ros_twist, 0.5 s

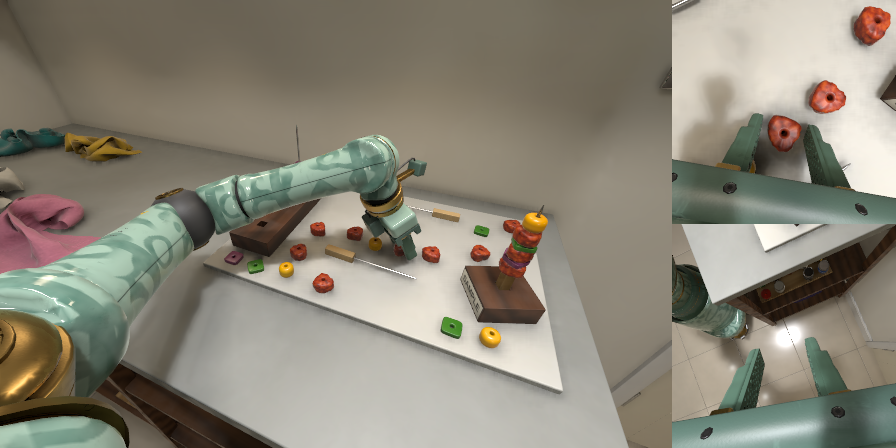R 545 -325 248, -4 42 -91, 100 8 0, 44. L 610 217 33, 38 -21 -90, -49 -87 0, 44. Base. Head 38 37. Camera 190 54 405, 63 50 -60, 62 -79 0

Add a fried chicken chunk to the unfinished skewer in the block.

right_twist: {linear: {x: 0.000, y: 0.000, z: 0.000}, angular: {x: 0.00, y: 0.00, z: 0.00}}
right_gripper: {position: 0.044}
left_twist: {linear: {x: 0.001, y: 0.001, z: -0.006}, angular: {x: 0.00, y: 0.00, z: 0.00}}
left_gripper: {position: 0.025}
cmd_vel: {linear: {x: 0.000, y: 0.000}, angular: {z: 0.000}}
head: {pan: 0.00, tilt: 0.00}
